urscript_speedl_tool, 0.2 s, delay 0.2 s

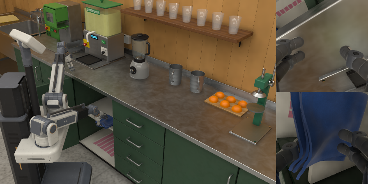R -290 1526 2192, 27 83 48, 42 -55 72, 47, tips 0 -33 145, 12 32 146, -12 31 147. L -572 1120 2438, 22 94 27, -27 -20 94, 52, tips 0 36 145, 12 -34 147, -12 -34 146. Camera 2073, 0 49 87, 100 -1 0

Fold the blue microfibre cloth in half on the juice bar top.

speedl(in_tool([-0.005, -0.015, -0.090, -0.05, 0.01, 0.00]), a=5) # right
rq_move(163) # right
set_thumb([0.000, 0.000, 0.000]) # right
set_index([0.000, 0.000, 0.000]) # right
set_middle([0.000, 0.000, 0.000]) # right
speedl(in_tool([0.000, 0.000, 0.000, 0.00, 0.00, 0.00]), a=5) # left
rq_move(148) # left
set_thumb([0.000, 0.000, 0.000]) # left
set_index([0.000, 0.000, 0.000]) # left
set_middle([0.000, 0.000, 0.000]) # left
